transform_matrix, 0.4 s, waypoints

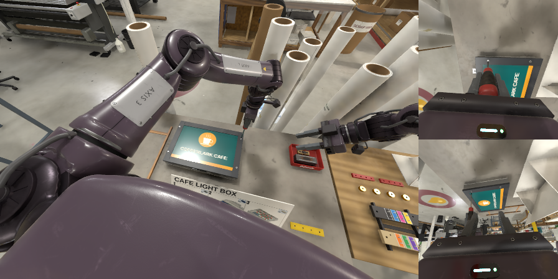R 517 -187 1175, -6 71 -71, -100 -8 1, 47. L 601 25 1094, 0 0 -100, -100 -9 0, 29. Base. Head 23 57. Camera 123 24 1633, 49 21 -84, 39 -92 0
right matrix: 0.052 -0.997 -0.060 0.517 -0.704 -0.079 0.706 -0.187 -0.708 0.006 -0.706 1.175; gripper: 0.047
left matrix: 0.090 -0.996 0.004 0.601 -0.996 -0.090 0.000 0.025 0.000 -0.004 -1.000 1.094; gripper: 0.029
base: 0.000 0.000 0.000
head: 0.399 0.999

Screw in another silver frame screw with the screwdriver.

right matrix: 0.051 -0.997 -0.061 0.517 -0.705 -0.079 0.705 -0.187 -0.707 0.007 -0.707 1.175
left matrix: 0.523 -0.853 0.001 0.601 -0.853 -0.523 0.005 0.024 -0.003 -0.003 -1.000 1.094; gripper: 0.000
